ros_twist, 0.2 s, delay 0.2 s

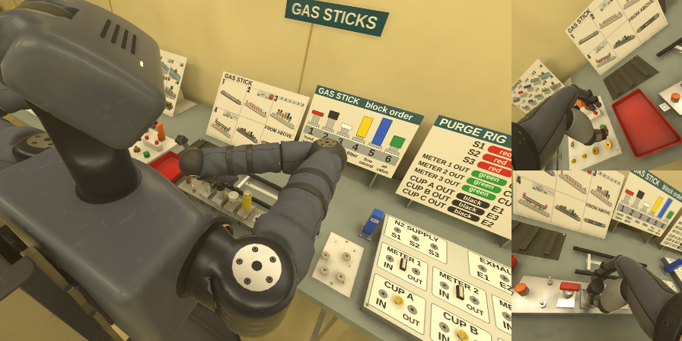R 393 71 944, 11 22 -97, 93 -36 3, 23, tips 13 29 124, 23 66 125, 5 68 125, -10 43 56, -22 42 51. L 401 391 1034, 0 0 -100, -100 -1 0, 43, tips 15 -18 125, 23 -76 126, 6 -75 125, -10 -40 66, -21 -39 59. Base. Camera -71 -277 1520, 68 32 -66, 49 -87 8

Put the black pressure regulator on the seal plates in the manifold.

right_twist: {linear: {x: 0.000, y: 0.000, z: 0.000}, angular: {x: 0.00, y: 0.00, z: 0.00}}
right_gripper: {position: 0.027}
right_thumb: {thumb_x: -0.007, thumb_y: -0.047, thumb_z: 0.011}
right_index: {index_x: 0.002, index_y: 0.028, index_z: 0.006}
right_middle: {middle_x: 0.000, middle_y: 0.032, middle_z: 0.006}
right_ring: {ring_x: 0.000, ring_y: 0.000, ring_z: 0.000}
right_little: {little_x: 0.000, little_y: 0.000, little_z: 0.000}
left_twist: {linear: {x: 0.000, y: 0.000, z: 0.000}, angular: {x: 0.00, y: 0.00, z: 0.00}}
left_gripper: {position: 0.043}
left_thumb: {thumb_x: 0.000, thumb_y: 0.000, thumb_z: 0.000}
left_index: {index_x: 0.000, index_y: 0.000, index_z: 0.000}
left_middle: {middle_x: 0.000, middle_y: 0.000, middle_z: 0.000}
left_ring: {ring_x: 0.000, ring_y: 0.000, ring_z: 0.000}
left_little: {little_x: 0.000, little_y: 0.000, little_z: 0.000}
cmd_vel: {linear: {x: 0.000, y: 0.000}, angular: {z: 0.00}}
